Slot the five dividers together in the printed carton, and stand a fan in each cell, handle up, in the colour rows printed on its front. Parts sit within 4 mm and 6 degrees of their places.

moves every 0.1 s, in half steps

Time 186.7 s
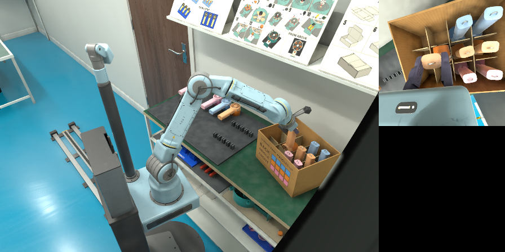C539 R605717497556580523537500407035e500649500

R501558503498506504500
R497554503497508501500
R497548503496508498500
R498540499498508499500
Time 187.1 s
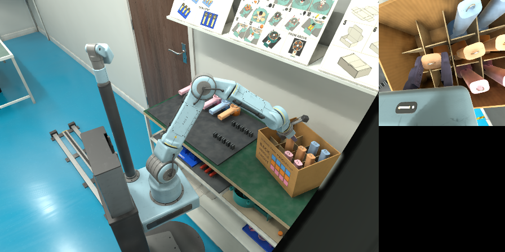C539 R604729498557580518532499405035e503652503

R498524499500506500500
hold
hold
hold
R500504500
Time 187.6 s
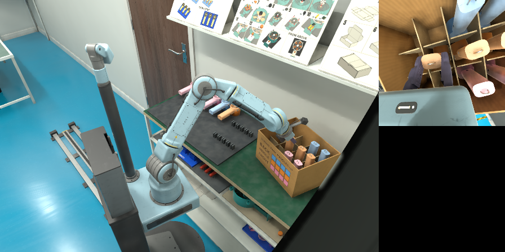C539 R604731498557580517530499405035e504653504

R497510501
hold
R497502501
R498502505498508499500
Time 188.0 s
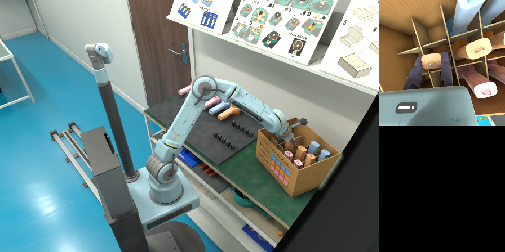C539 R604732498558580516529499404035e504653504

R496502509495516498500
R497502507
hold
hold
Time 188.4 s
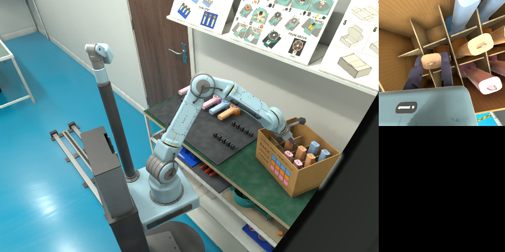C539 R603732499559580511523496403035e502653508

R499500502502502501500
hold
hold
R502500501502500501500
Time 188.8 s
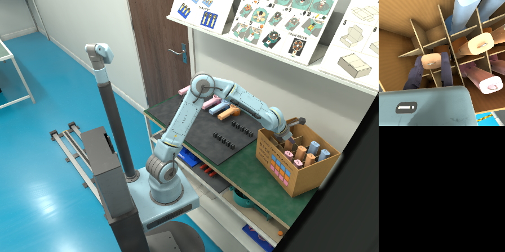C539 R603732499559580511522496403035e502653508

R502502501
R500504500
hold
hold
hold
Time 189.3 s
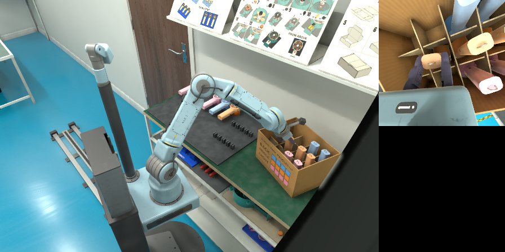C539 R603732499559580511522497403035e502653508

R501504503500500500514
R501504503500500500506
hold
hold
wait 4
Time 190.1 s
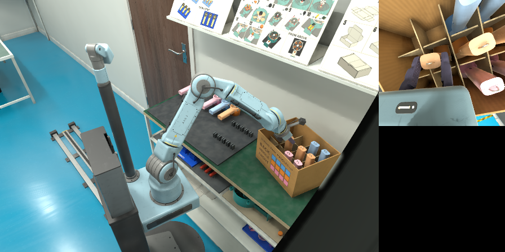C539 R603733499559580511522497403041e502653508

hold
hold
R492484494
R484466493
R476444500499496502500
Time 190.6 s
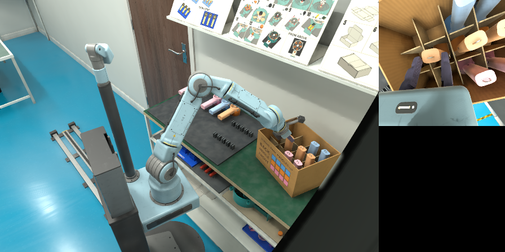C539 R601727498559580511523497403041e500651507

R471436515495488506500
R453454545489472515500
R436482574484456521500
R428498586480446524500
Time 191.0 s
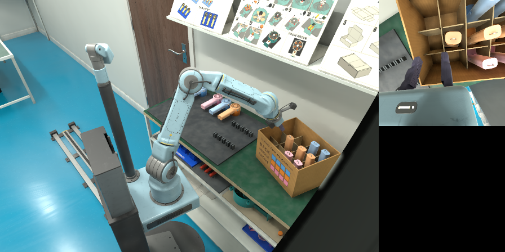C539 R589719510546587517547492412041e491647508

R426500587480444524500
R424502586479444523500
R425502584479444521500
R425504584479442521500
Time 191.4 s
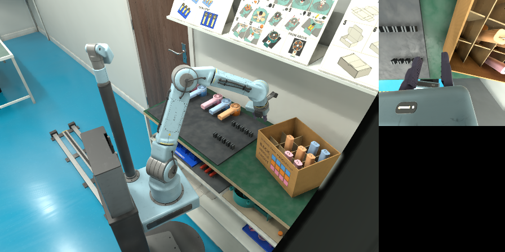C539 R573719528523596517580491441041e484645510

R425506584478442519500
R425508584478442514500
R425508584479442512500
R424508586480442511500
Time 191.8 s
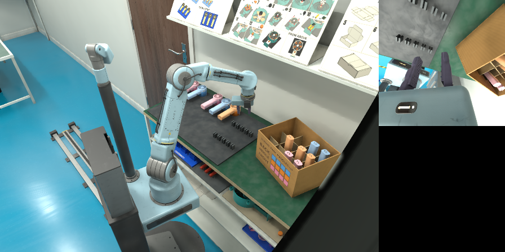C539 R556721546507599507598494482041e480646514

R423508588480440506500
R426508587481440503500
R426510585482440501500
R430512587484440497500
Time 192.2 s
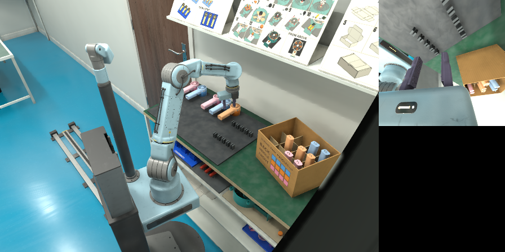C539 R540723565505600496596496529041e475647521

R429516589485440495500
R428520591487440494500
R426522592488440492500
R426522592489438491500
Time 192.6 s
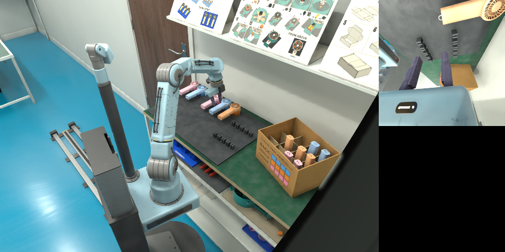C539 R524727586514598490572497569041e468651529

R427524588490440489500
R428524586492440488500
R426526592494438489500
R427528594497440488500
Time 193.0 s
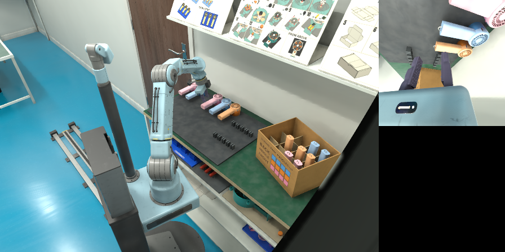C539 R508733605527596494532497595041e461656538

R428528597497440488500
R426530596499438487500
R429532593501440487500
R428530591501440487500
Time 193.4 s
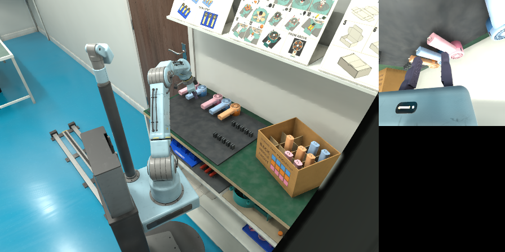C539 R491739627536593508485497599041e454664547

R428532592501440487500
R430532587501444487500
R436530583503446488500
R448524566504458491500
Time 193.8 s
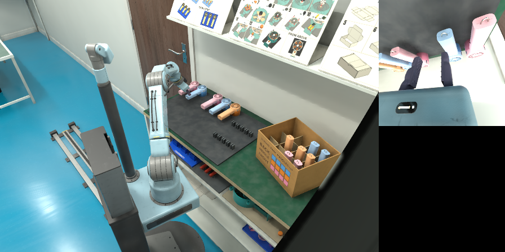C539 R476746645538589525446499584041e449674555

R461516548502470495500
R480508526502482496500
R497502507
hold
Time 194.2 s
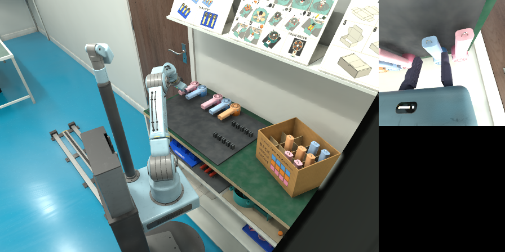C539 R473748650537588529437500578041e448677558

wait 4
R501500498
hold
hold
hold
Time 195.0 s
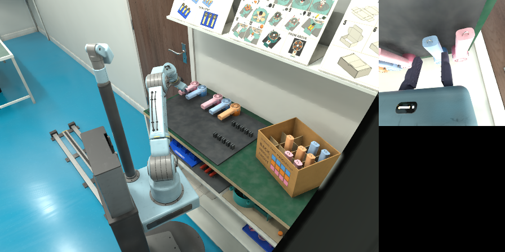C539 R473748650537588530437500578041e448677557

R504514502509500489511
R507530503519500478500
R505538504521500472500
R509536504521500472500
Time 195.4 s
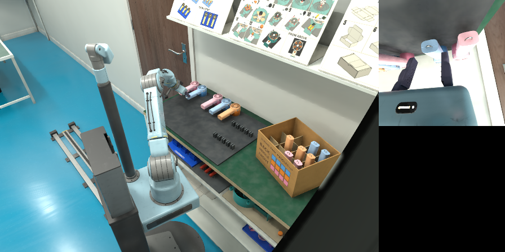C539 R474753650548579538437500578052e440678557

R511532505519500478500
R512526503515500482500
R516520503509500489500
R514514504
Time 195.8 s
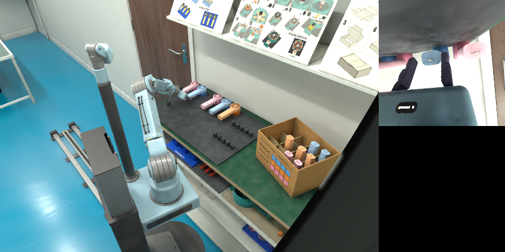C539 R477759651557567547437500578052e429684559

R510510502
hold
R500500500
hold
R500500500500500500460
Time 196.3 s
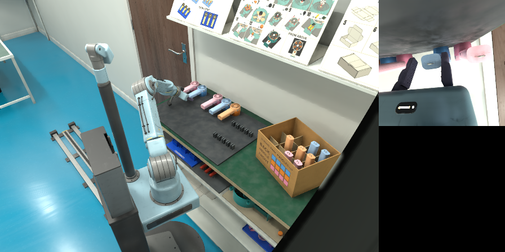C539 R478760652558567547437500578052e430685560

R500500500500500500460
R500500500500500500460
R500500500500500500461
hold
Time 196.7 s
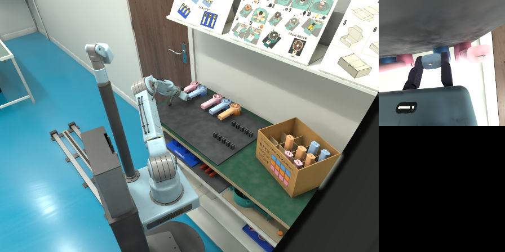C539 R478760652558567547437500578035e430685560

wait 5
R497500501
hold
hold
hold
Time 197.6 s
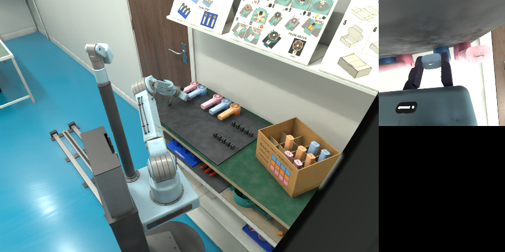C539 R478760652558567547437500578035e430685560

R500496500
R500488500e497490501
R502474501e497476501
R500460500e500464500
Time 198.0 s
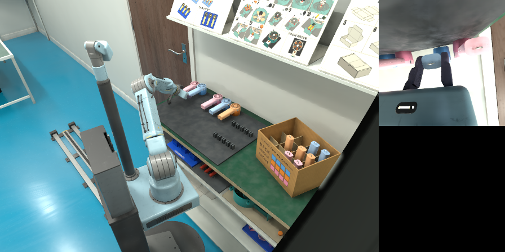C539 R478756652558567547437500578035e429682560

R500452500e502456496
R500452500e501456498
R500458500e500460500
R500462500e500462500
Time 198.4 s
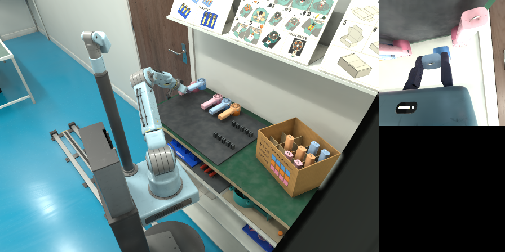C539 R478746652558567547437500578035e430673559

R500464500e499464502
R500462500e497464501
R500462500e497462501
R500458500e500460500
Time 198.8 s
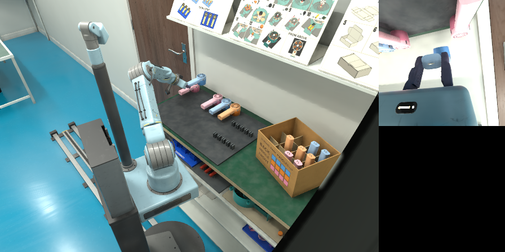C539 R478737652558567547437500578035e430664559

R500460500e500462500
R500466500e499466502
R500466500e499464502
R500462500e497462501
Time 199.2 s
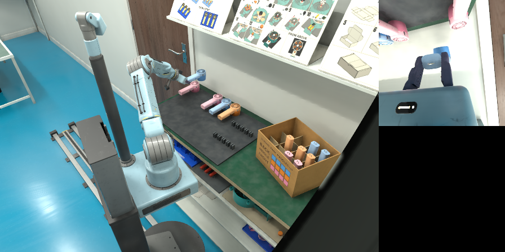C539 R478729652558567547437500578035e430656559

R500466500e497464503
R500480500e497476503
R500494500
hold
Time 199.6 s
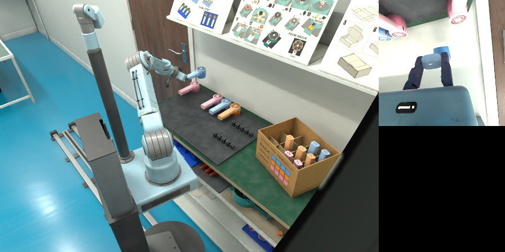C539 R478725652558567547437500578035e429650560

hold
hold
R500498500
R502496490498506504500
R507490459496518514500
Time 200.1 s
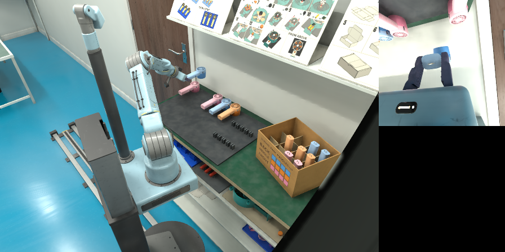C539 R478725651558568545438499579035e430650559

R515482428492530527500
R521476404490538537500
R524474393488544541500
R523472390489548543500
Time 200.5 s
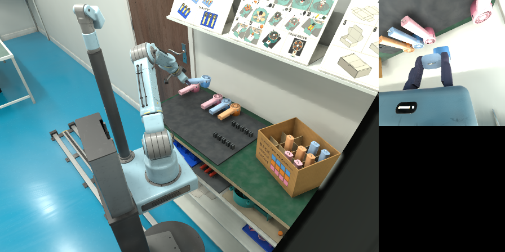C539 R482721635550581529459493591035e440635551

R523472392491548544500
R524470394492548542500
R524468399492550542500
R528464405496552542500
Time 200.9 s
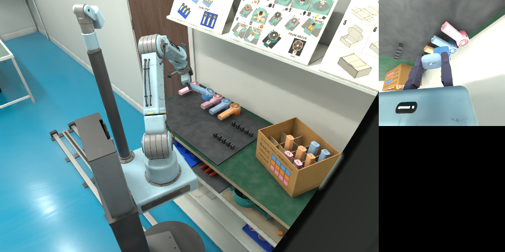C539 R487714609524597507503492600035e453622539

R533464412500552539500
R533462416502552538500
R536460424506554536500
R542458436509558533500
